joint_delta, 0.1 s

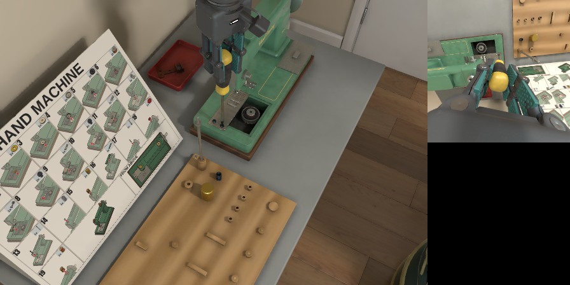R joints 113 13 69 66 117 86 -96, 891 32 241, 0 0 -100, 59 81 0, 27. Torso joints 528. Base. Camera 727 605 840, 17 -54 -82, -96 -29 -1

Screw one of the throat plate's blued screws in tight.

R502500494502504495550473 B500500500
